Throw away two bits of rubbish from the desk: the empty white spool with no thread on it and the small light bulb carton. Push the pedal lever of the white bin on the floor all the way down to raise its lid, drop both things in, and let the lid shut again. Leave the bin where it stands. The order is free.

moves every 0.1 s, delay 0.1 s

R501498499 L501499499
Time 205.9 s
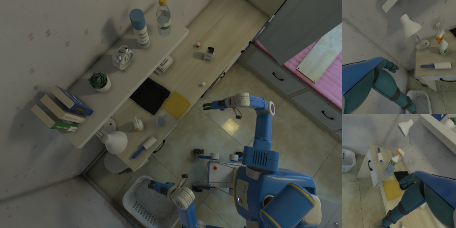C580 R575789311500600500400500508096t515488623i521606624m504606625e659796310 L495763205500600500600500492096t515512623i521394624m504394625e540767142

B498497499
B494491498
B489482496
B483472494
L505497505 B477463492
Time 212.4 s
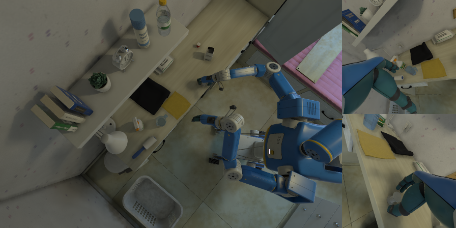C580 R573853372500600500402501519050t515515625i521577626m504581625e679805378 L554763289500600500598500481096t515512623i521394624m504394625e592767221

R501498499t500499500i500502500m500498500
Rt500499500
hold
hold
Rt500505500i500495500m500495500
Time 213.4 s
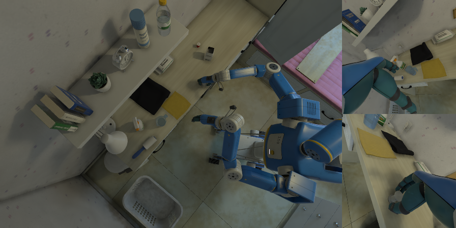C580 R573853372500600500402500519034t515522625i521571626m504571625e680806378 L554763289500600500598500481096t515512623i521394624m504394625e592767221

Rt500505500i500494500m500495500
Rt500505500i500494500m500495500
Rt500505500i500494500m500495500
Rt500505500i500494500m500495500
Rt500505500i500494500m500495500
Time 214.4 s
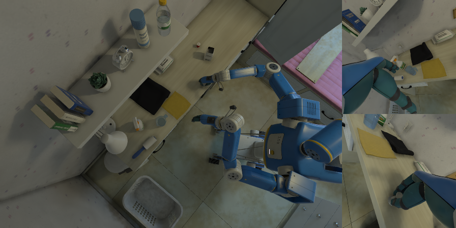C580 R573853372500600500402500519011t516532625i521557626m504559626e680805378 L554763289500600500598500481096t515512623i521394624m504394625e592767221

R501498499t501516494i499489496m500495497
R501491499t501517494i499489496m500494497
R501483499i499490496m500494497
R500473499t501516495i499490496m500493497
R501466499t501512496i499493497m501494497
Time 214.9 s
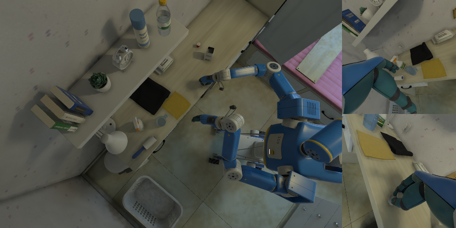C580 R573848372500600500402500519006t515535624i521553625m504559625e679803379 L554763289500600500598500481096t515512623i521394624m504394625e592767221

R501456501
R502451505
R504453517500501500500
R507460530500502500500
R510470541
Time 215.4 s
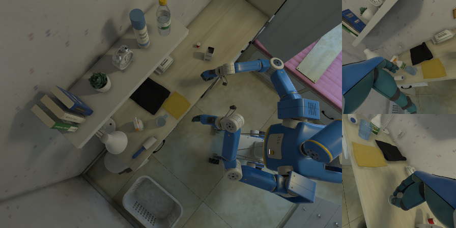C580 R574827378500600500402500520007t515535624i521553625m504559625e680793382 L554763289500600500598500481096t515512623i521394624m504394625e592767221

R511478547500502500500
R511482550
R511483550501502500500t502514495i499493497m500493497
R511482549501502500500t502516495i499492497m500492497
R511484549501502500500t502518493i499490496m500491496
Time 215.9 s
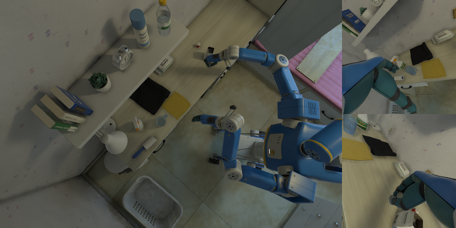C580 R579818403500600500403500523006t515535624i521553625m504559625e682787383 L554763289500600500598500481096t515512623i521394624m504394625e592767221

R511488550t502518494
R511492552500502500500
R511498551
R510501548501502500500
R507502530
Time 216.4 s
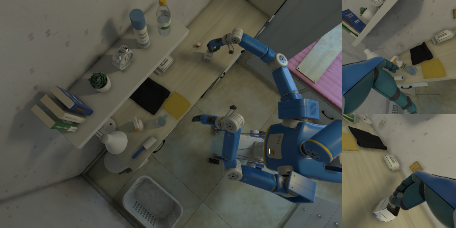C580 R584816428500600499403500526006t516535624i521553625m503559625e677785383 L554763289500600500598500481096t515512623i521394624m504394625e592767221

R504500511
hold
hold
R501497498
hold
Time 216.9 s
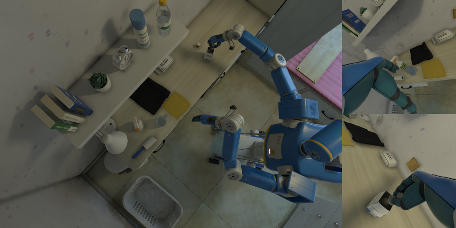C580 R585817431500600500403500526006t516535624i521553625m503559625e676785383 L554763289500600500598500481096t515512623i521394624m504394625e592767220

hold
hold
R501497498
hold
hold
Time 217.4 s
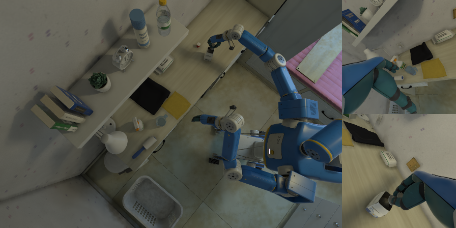C580 R585816431500600500403500526006t516535624i521553625m503559625e676784383 L554763289500600500598500481096t515512623i521394624m504394625e592767220

hold
R499506498t501517494m501490496
R497513498
R496517498500501500500
R498515499
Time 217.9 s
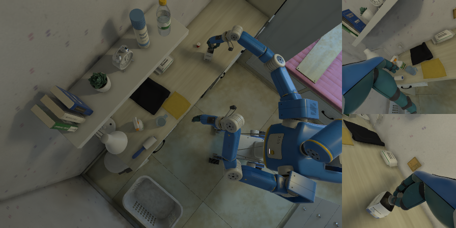C580 R583821431500600500404500526006t516535624i521553625m503559625e675786382 L554763289500600500598500481096t515512623i521394624m504394625e592767220

R500514499
R501512499
R501507498
R501502498
hold
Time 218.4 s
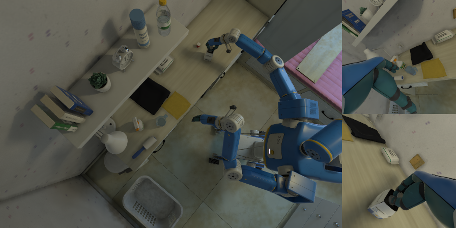C580 R583826431500600500404500527006t516535624i521553625m503559625e675789382 L554763289500600500598500481096t515512623i521394624m504394625e592767220

hold
R501495498t500513496i500493498m501492497
R501493498t500504499i500498499m500497499
R501491499t500499500i500501500m500501500
R501492499t500497500i500503500m500503500
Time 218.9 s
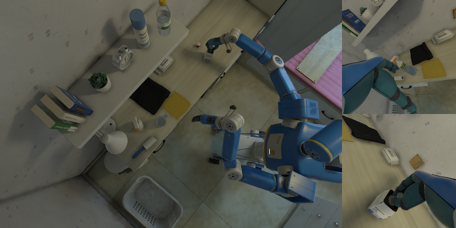C580 R583825431500600500404500527008t515534624i521554625m503560626e675788382 L554763289500600500598500481096t515512623i521394624m504394625e592767220

R501496499t500495500i500505500m500505500
R502502498t500483500i500522500m500513499
R505512498t500473500i500530500m500524499
R508519499t500466500i500538500m501529500
R507523499m501524501
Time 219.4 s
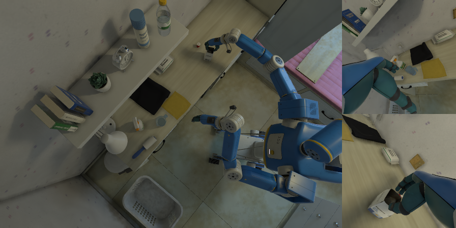C580 R584829431500600500404500527060t515508625i521584626m503583625e677790382 L554763289500600500598500481096t515512623i521394624m504394625e592767220

R504523499i500515500m501516500
R501521498
R501516499
R501508499
hold
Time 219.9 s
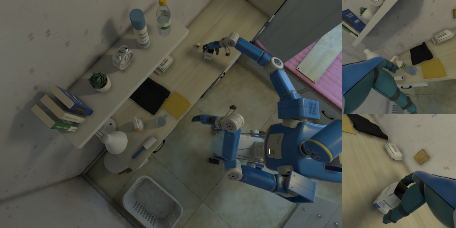C580 R585838431500600500404500527090t515494624i521599626m504599626e677794381 L554763289500600500598500481096t515512623i521394624m504394625e592767220

R501498498
hold
hold
hold
Rt500506500i500495500m500495500
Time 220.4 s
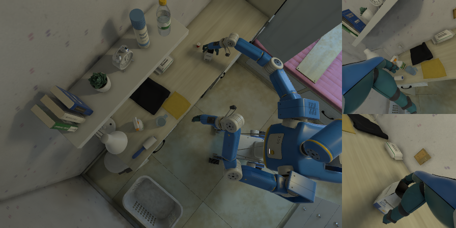C580 R585838431500600500404500527090t515494624i521599626m504599626e677795381 L554763289500600500598500481096t515512623i521394624m504394625e592767220

Rt500512500i500489500m500488500
Rt500512500i500489500
Rt500511500i500490500m500488500
Rt500511500i500489500m500489500
Rt500501500i500500499m500499500
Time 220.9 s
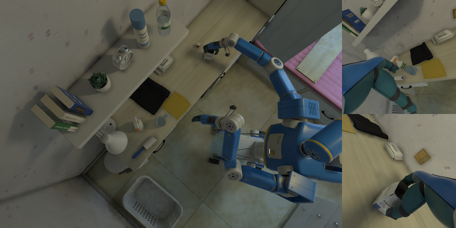C580 R585838431500600500404500527060t515509625i521584626m504584626e677795381 L554763289500600500598500481096t515512623i521394624m504394625e592767220

Rt500505500i500499500m500500499
Rt500511499i500496500m500499499
R501496499t500513499i500493500m500496499
R501488499
R501477499t501512499i499490499m500493499
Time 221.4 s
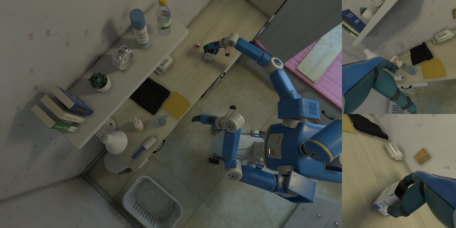C580 R585837432500600500404500527057t515512624i521584626m504584625e677794381 L554763289500600500598500481096t515512623i521394624m504394625e592767220

R501463498
R503453497t501513499e499478505
R511449496
R521453495
R531460494
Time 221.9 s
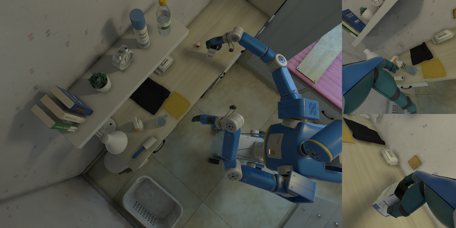C580 R588817431500600501404500527056t515512625i521583625m504583625e681784384 L554763289500600500598500481096t515512623i521394624m504394625e592767220

R534469493
R524481494
R511492496
hold
hold
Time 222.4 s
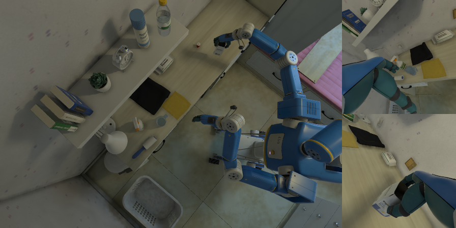C580 R597810429500600500404500527056t515512625i521583625m504583625e691780385 L554763289500600500598500481096t515512623i521394624m504394625e592767220

hold
hold
R502497498
R503497498
hold
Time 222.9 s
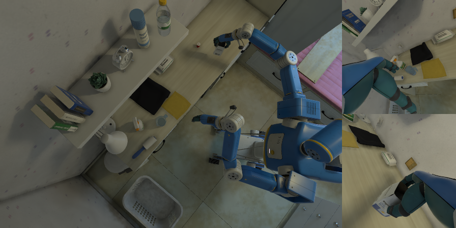C580 R597810429500600500404500527056t515512625i521583625m504583625e691780385 L554763289500600500598500481096t515512623i521394624m504394625e592767220

hold
hold
B499502499
B498507495
B496515490
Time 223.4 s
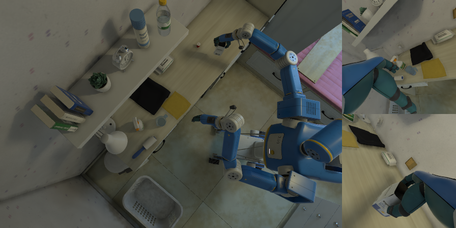C580 R599810429500600500404500527056t515512625i521583625m504583625e692780384 L555763289500600499598500480096t515512623i521394624m504394625e592767220

B494524485
B491533480
B489541476
B487548471
B486553467
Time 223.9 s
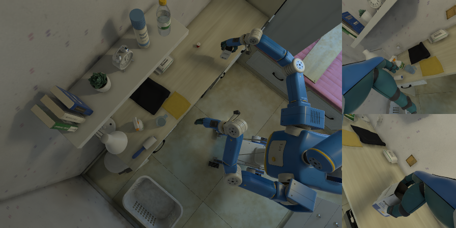C580 R614810417500600500406500535056t515512625i521583625m504583625e704779366 L559763281500600499596500473096t515512623i521394624m504394625e591767209

B485559463
B484565460
B484567459
B483570457
B483572456
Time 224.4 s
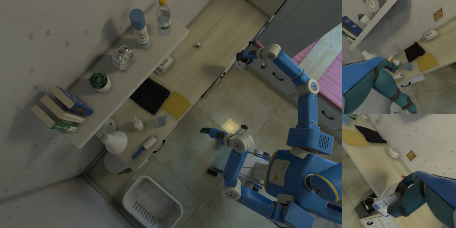C580 R640810394500600500412500548056t515512625i521583625m504583625e721779330 L566763267500600499591500459096t515512623i521394624m504394625e587767191

B482572456
B482572455
B483570456
Rt499513499i501492500m500495500 B484567459
B484562462
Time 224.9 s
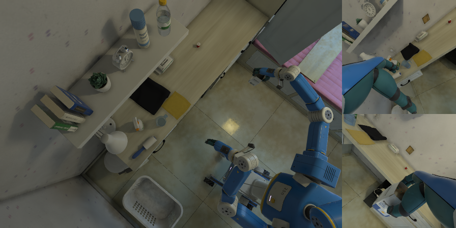C580 R664809364500600500421500561056t515512625i521583625m504583625e734780288 L571762250500600500584500446096t515512623i521394624m504394625e580767173

B485557464
B487552468
B489546472
Rt502513498 B490539476
B492531481
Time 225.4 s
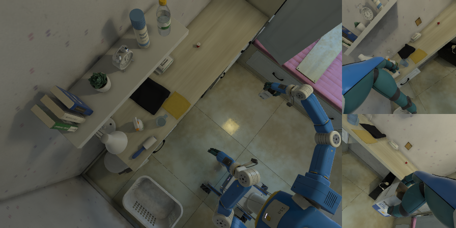C580 R678809340500600500428500569056t514512624i522583626m504583625e740780258 L573763237500600500577500437096t515512623i521394624m504394625e574767160

B494522486
B496513491
hold
hold
hold
